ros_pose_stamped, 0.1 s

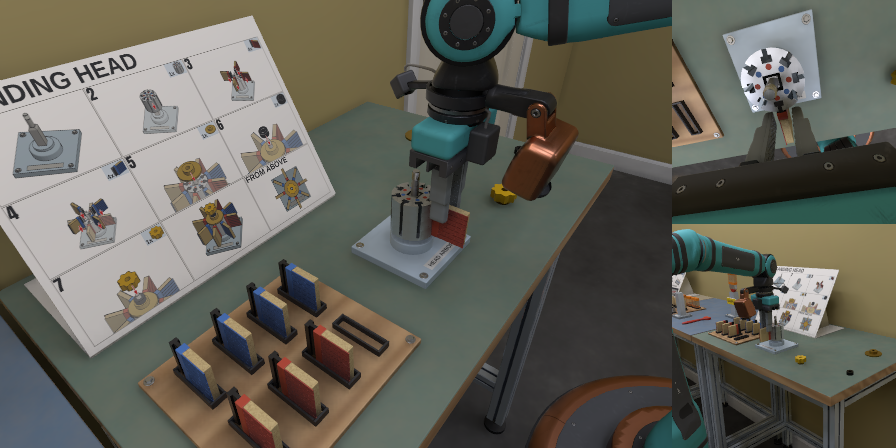R 362 328 89, 0 0 -100, 41 -91 0, 21. Camera -6 640 408, 74 -33 -59, -43 -90 -4
pose: {position: {x: 0.3621, y: 0.3275, z: 0.0888}, orientation: {x: -0.978, y: -0.210, z: -0.002, w: 0.001}}
gripper: {position: 0.0208}

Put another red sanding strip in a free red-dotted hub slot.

pose: {position: {x: 0.3527, y: 0.3506, z: 0.1149}, orientation: {x: -0.978, y: -0.210, z: -0.002, w: 0.001}}
